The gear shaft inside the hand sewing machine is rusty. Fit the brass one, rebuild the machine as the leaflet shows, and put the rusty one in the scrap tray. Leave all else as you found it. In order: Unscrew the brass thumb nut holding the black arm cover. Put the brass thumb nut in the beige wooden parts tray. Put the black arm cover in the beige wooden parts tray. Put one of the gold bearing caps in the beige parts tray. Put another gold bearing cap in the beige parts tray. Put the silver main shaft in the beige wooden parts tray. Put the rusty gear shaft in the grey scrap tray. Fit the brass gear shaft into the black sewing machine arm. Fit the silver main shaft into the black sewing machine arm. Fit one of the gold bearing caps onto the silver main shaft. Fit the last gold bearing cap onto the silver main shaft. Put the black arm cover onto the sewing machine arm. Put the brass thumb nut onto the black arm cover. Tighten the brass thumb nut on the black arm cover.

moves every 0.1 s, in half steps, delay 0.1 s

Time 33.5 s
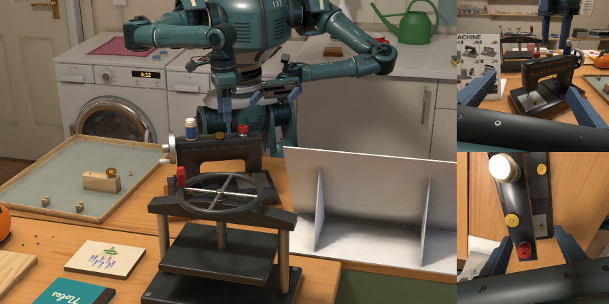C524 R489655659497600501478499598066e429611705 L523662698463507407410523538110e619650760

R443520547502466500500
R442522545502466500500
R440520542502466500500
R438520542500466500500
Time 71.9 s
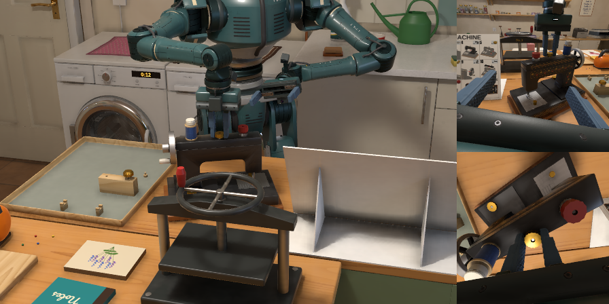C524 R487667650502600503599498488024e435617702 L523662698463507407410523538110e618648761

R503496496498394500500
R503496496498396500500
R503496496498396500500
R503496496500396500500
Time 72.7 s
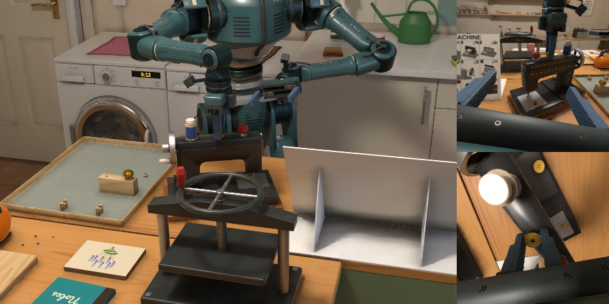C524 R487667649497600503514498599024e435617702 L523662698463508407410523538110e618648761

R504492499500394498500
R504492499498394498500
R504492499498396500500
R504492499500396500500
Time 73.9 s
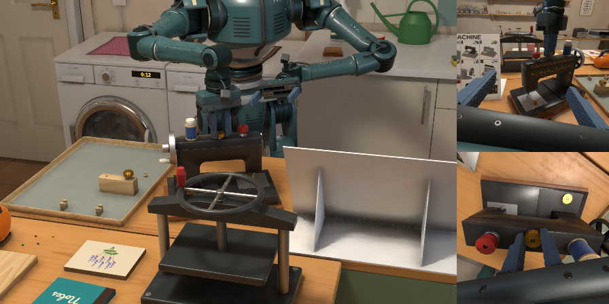C524 R488667649499600497412498452024e435617702 L523662698463508407410523538110e618648761

hold
hold
R500496500500500500514
R500500500500500500512
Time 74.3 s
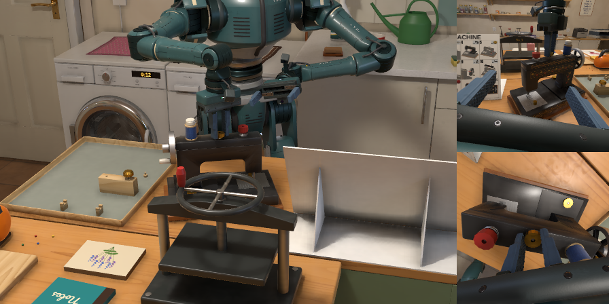C524 R488667649500600497416498446024e435617702 L523662698463508407410523538110e618648761

R500502502500500500500
R498506502500502500500
R498504502500514500500
R498502502500528500500
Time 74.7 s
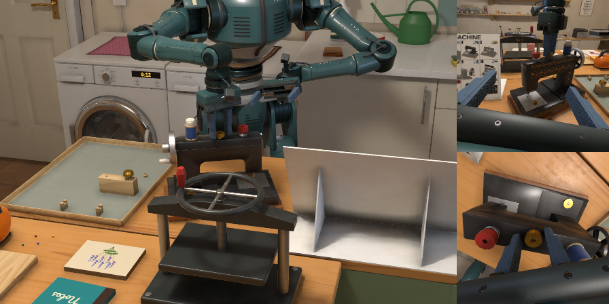C524 R489666649500600497415498447036e435617702 L523662698463508407410523538110e618648762

R500502500500546500500
R500500500500566500500
R500500500500584500500
R498500500500598500500
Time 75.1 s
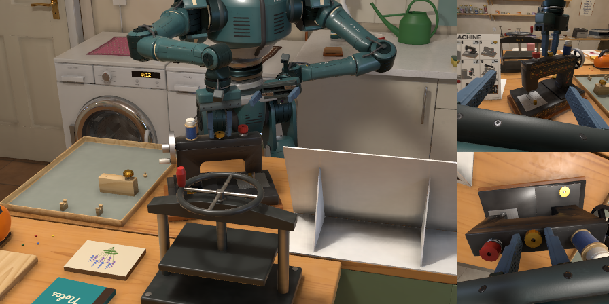C524 R488666649499600497401498485036e435617702 L523662698463508407410523538110e618648761

R500502500502602500500
R500502500500604500500
R500500500500604500500
R500500500500604500500
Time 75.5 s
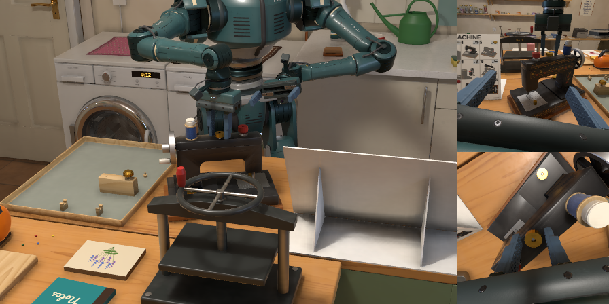C524 R488667648497600499418498557036e435618702 L523662698463508407410523538110e618648761

R500500502500606500500
R500502502500604500500
R500500500500604500500
R500500498500604500500
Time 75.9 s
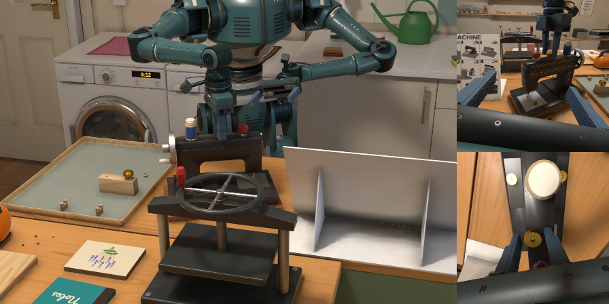C524 R487667648497600502481498598036e435619702 L523662698463507407410523538110e618648761

R500500500500604500500
R500500500500604500500
R500500500500604500500
R500500500500604500500
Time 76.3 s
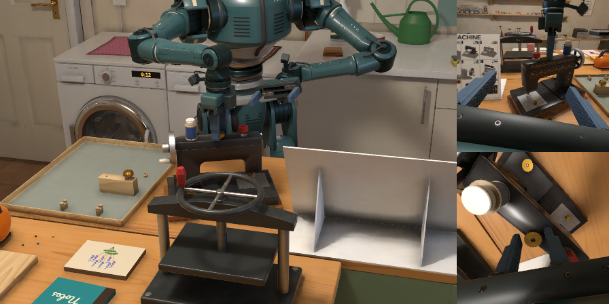C524 R487667649499600503546498589036e435619702 L523662698463507407410523538110e618648761

R500500500500604500500
R500500500500604500500
R500500500500604500500
R502498500500604500500
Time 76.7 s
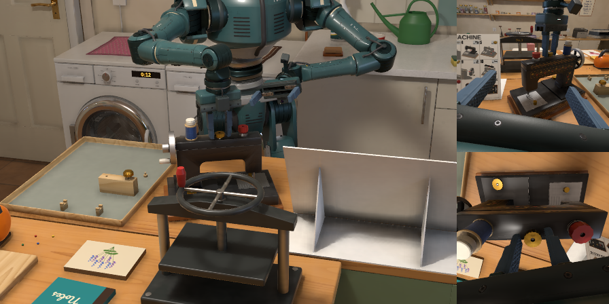C524 R487667649502600503598498522036e435620702 L523662698463507407410523538110e618648761

R502498500500604500500
R502498500500604502500
R500500500500604502500
R500500500500604500500
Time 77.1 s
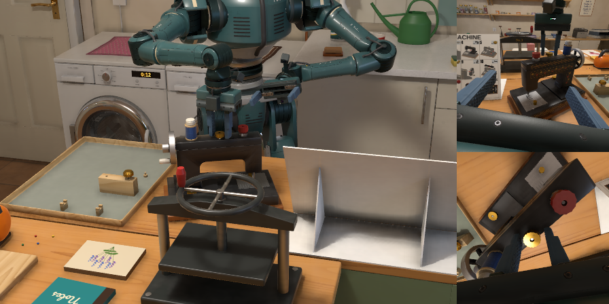C524 R488666650503600501585498447036e435621702 L523662698463507407410523538110e618648761

R498500500500604500500
R498500500500604500500
R500502500500606500500
R500500500500602500500
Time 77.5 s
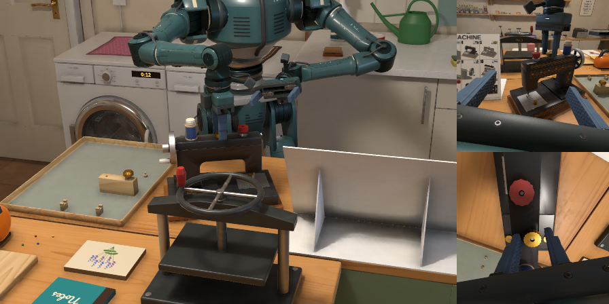C524 R488666650503600499524498403036e435622702 L523662698463507407410523538110e618648761

R500500500500590500500
R500500500500574500500
R500500500500544500500
R500500500500516500500
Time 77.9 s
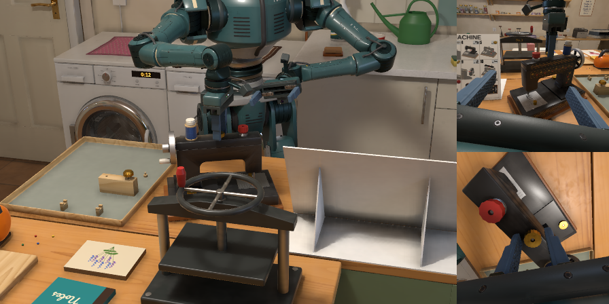C524 R488666649501600497463498407036e436623702 L523662698463507407410523538110e618648761

hold
hold
R500500500500500500464
hold
hold
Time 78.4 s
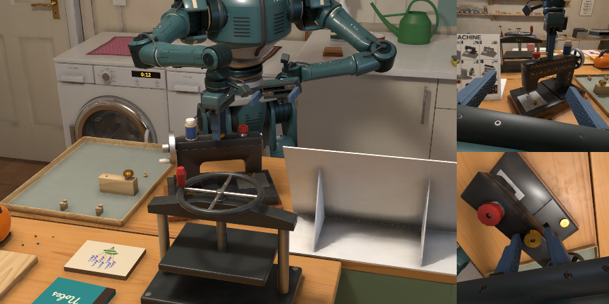C524 R488667649501600497460498408032e436623702 L523662698463507407410523538110e618648761

hold
hold
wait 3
R500500500500486500500
R500500500500470500500
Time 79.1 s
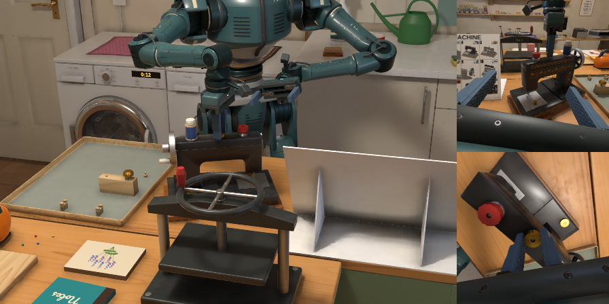C524 R488667649501600497460498408024e436623702 L523662698463507407410523538110e618648761

R500500500500452500500
R500500500500434500500
R500500500500416500500
R498498500500402500500
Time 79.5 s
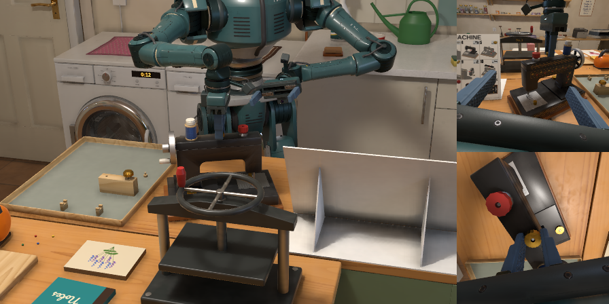C524 R488667650502600498493498400024e435622702 L523662698463507407410523538110e618648761

R500498500500398500500
R500498500500396500500
R500498498500396500500
R500498498500396500500
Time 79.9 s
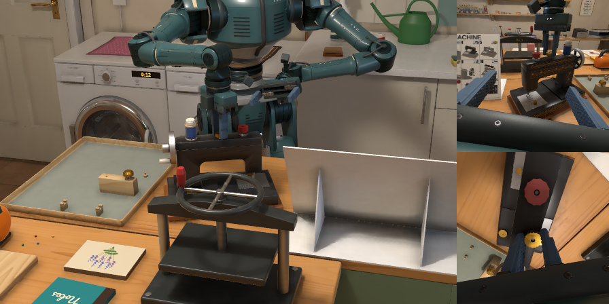C524 R488666650503600500563498422024e435622702 L523662698463507407410523538110e618648761

R500496498500396500500
R500496498500396500500
R502496498498396500500
R502496498498396500500
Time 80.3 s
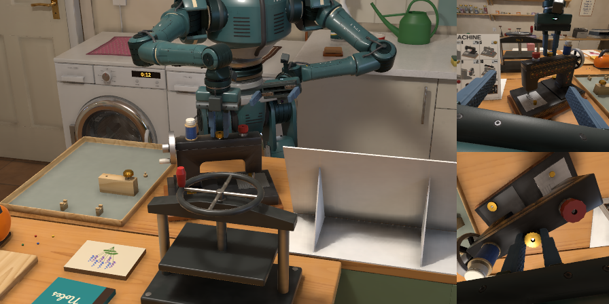C524 R487666650502600503599498488024e435621702 L523662698463508407410523538110e618648761

R502496498500396500500
R502496498500396500500
R504494499498396500500
R504494499498394498500
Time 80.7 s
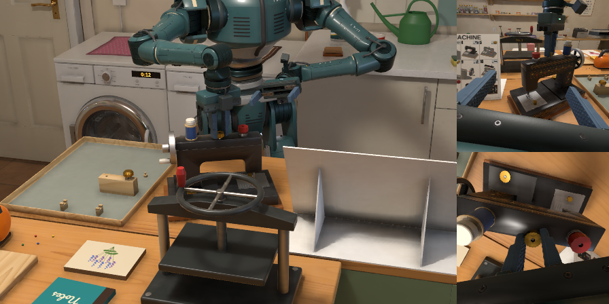C524 R487666649499600504580498561024e435620702 L523662698463507407410523538110e618648761

R502494498500394498500
R502494498500396500500
R502494500500396500500
R502494500500394498500
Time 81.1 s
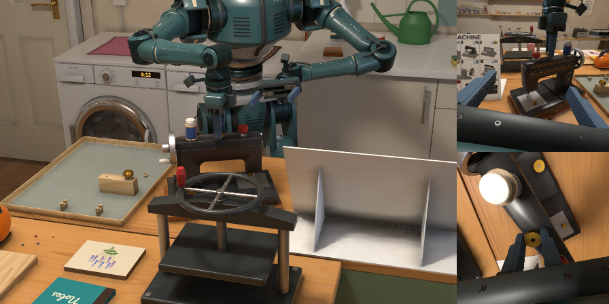C524 R487666649498600503524498597024e435620702 L523662698463508407410523538110e618648761

R502494500500396498500
R502494500500396500500
R502494500500396500500
R502492500500396500500
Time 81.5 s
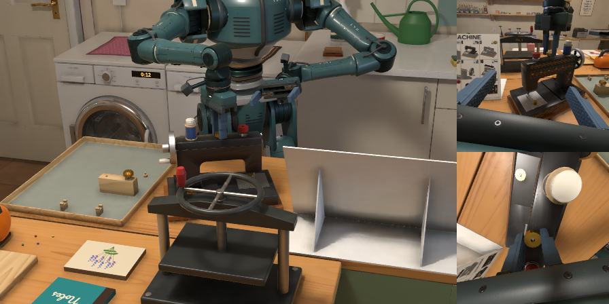C524 R487666648497600500441498581024e435619702 L523662698463508407410523538110e618648761

R502492500500396500500
R502492500500396500500
R500492500500394500500
R500492500500398500500
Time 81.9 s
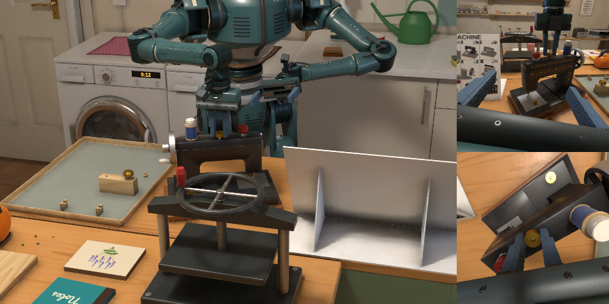C524 R488666648497600498401498517024e435619702 L523662698463508407410523538110e618648761

R500492498500408500500
R502492498500426500500
R502492498500456500500
hold
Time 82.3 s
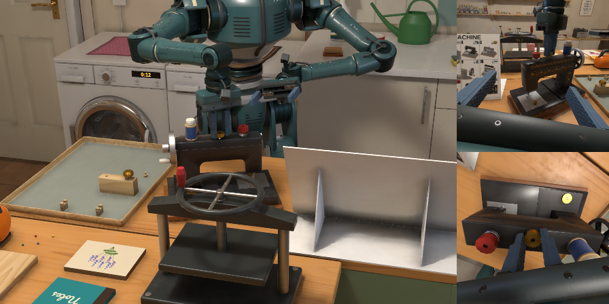C524 R488666649499600497413498452024e435619702 L523662698463508407410523538110e618648761

hold
hold
R502498498498500500515
R502502498498500500513
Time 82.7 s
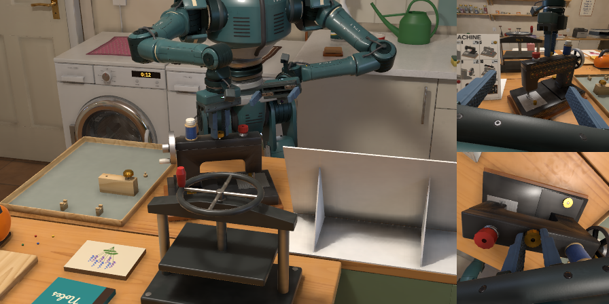C524 R488666649499600497416498445024e435619702 L523662698463508407410523538110e618648761

hold
R498508502502504500500
R498504502502514500500
R500502502500528500500
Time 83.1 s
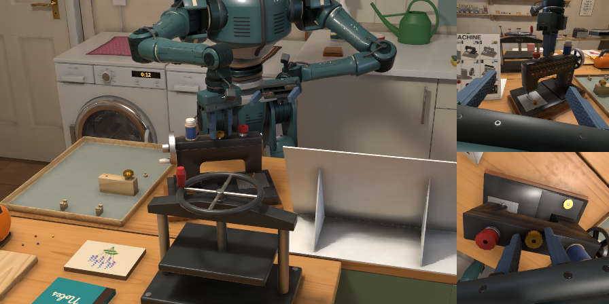C524 R489666649500600497416498446037e435619702 L523662698463507407410523538110e618648761

R500500500500548500500
R500500500500566500500
R500498500500584500500
R500498500500596500500
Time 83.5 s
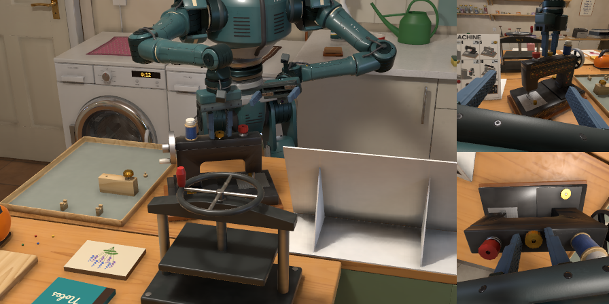C524 R489667648499600497403498477037e435619702 L523662698463508407410523538110e618648761

R500500500500602500500
R500500502500604500500
R498500502500604500500
R498500500500604500500
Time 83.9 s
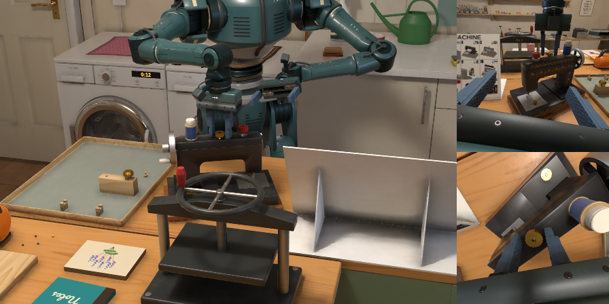C524 R488666648497600499412498548037e435620702 L523662698463507407410523538110e618648761

R500500500500604500500
R500500500500606500500
R500500500500604500500
R500500500500604500500
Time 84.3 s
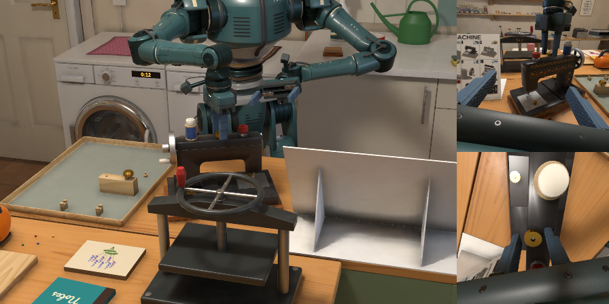C524 R487666648497600501472498596037e435620702 L523662698463507407410523538110e618648761

R502500500500604500500
R500500500500604500500
R500500500500604500500
R500500500500604500500
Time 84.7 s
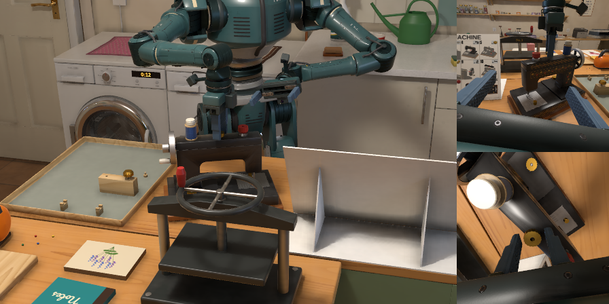C524 R487666649499600503538498593037e435621702 L523662698463507407410523538110e618648761

R500502500500604500500
R500500500500604500500
R500500500500604500500
R498500500500604502500e498488500
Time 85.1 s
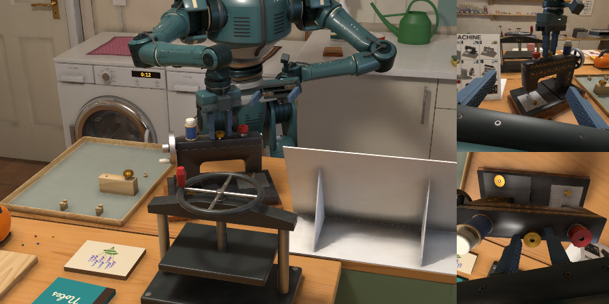C524 R487667649501600503595498531037e435622702 L523662698463507407410523538110e618648761

R498500500500604502500
R498498498500604500500
R500500500500604500500
R500500500500604500500
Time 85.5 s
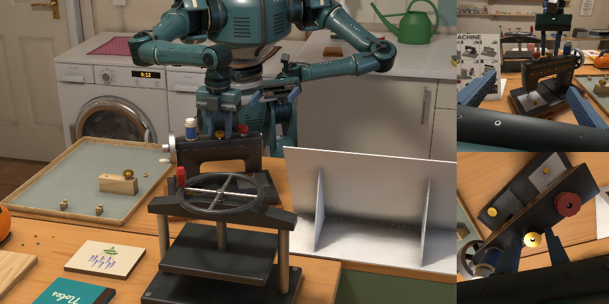C524 R487666650503600501589498455037e435621702 L523662698463507407410523538110e618648761

R500500502500604500500
R500500502500604500500
R502500500500604500500
R502500500500602500500
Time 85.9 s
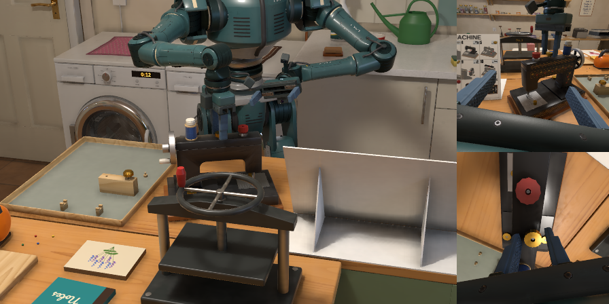C524 R488666650503600499533498406037e435622702 L523662698463507407410523538110e618648761

R500500500500590500500
R500500500500574500500
R500500500500544500500
R500500500500516500500
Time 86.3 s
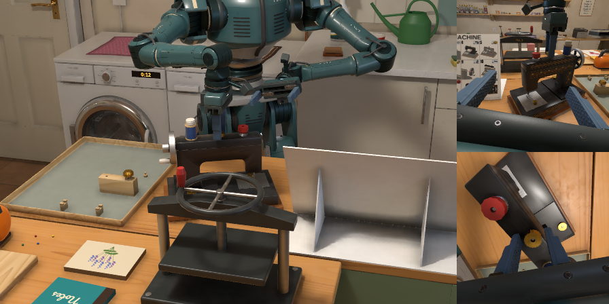C524 R488666649502600497467498406037e435623702 L523662698463507407410523538110e618648761

hold
hold
R500500500500500500463
hold
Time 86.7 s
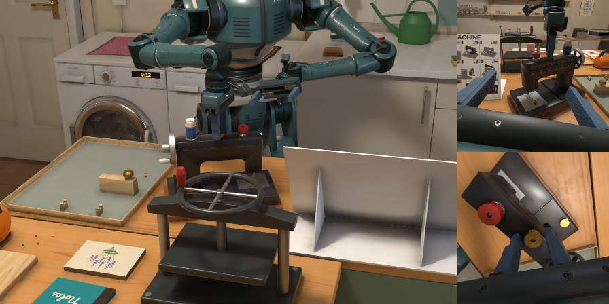C524 R488666649502600497460498408037e436623702 L523662698463507407410523538110e618648761

hold
hold
hold
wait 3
R500500500500486500500
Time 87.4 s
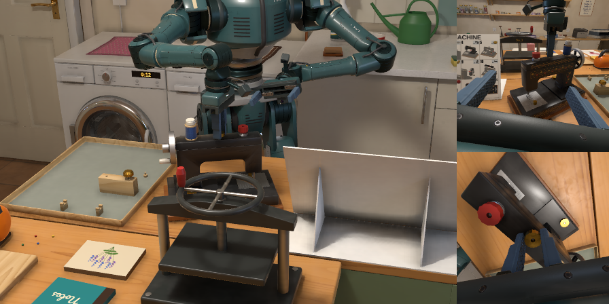C524 R488666649502600497460498408024e436623702 L523662698463507407410523538110e618648761

R500500500500470500500
R500498500500452500500
R500498500500434500500
R498498500500416500500
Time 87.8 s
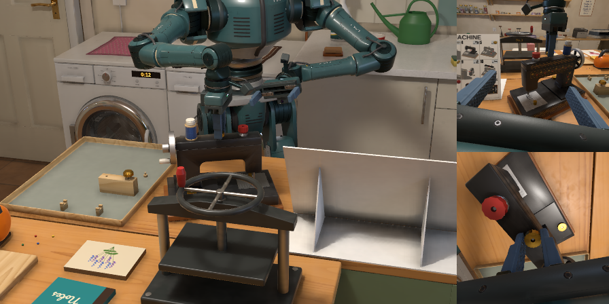C524 R488666650502600498480498402024e435623702 L523662698463507407410523538110e618648761

R498498500500404500500
R500498500500398500500
R500496500500396500500
R500496500500396500500
